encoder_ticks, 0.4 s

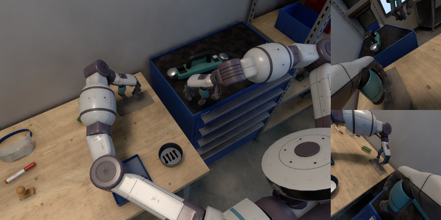R joints 144 38 -82 121 -101 80 -118, 644 20 173, 1 1 -100, 92 40 1, 31, tips 21 33 153, 30 84 154, 6 84 155. L joints 129 38 -81 60 120 -85 -65, 895 241 67, 0 1 -100, -3 100 1, 26, tips 22 -34 153, 30 -81 154, 6 -81 155. Torso joints 281. Camera 121 438 1032, 51 -26 -82, -49 -87 -3
3686,2480,1113,3424,896,2962,710,31,21,33,153,30,84,154,6,84,155,3516,2484,1123,2729,3414,1080,1305,26,22,-34,153,30,-81,154,6,-81,155,281

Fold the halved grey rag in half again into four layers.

3686,2485,1117,3427,904,2962,702,31,21,32,153,30,84,154,6,84,154,3513,2481,1127,2725,3419,1071,1295,26,21,-34,153,30,-82,154,6,-81,155,281
